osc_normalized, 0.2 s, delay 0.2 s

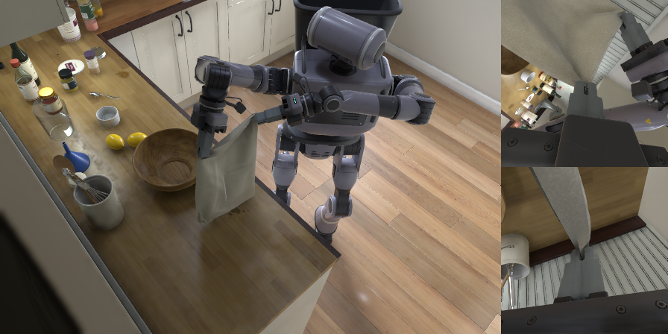R 534 -429 390, 46 -18 -87, 69 69 22, 4. L 399 -279 397, 19 -94 -27, 37 -19 91, 3. Camera 1218 -272 1193, -62 -2 -78, -7 100 2

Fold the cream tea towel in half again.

[0.025, 0.019, -0.079, 0.017, 0.030, 0.012, 1.00, 0.018, 0.018, -0.006, 0.038, -0.025, 0.002, 0.90]
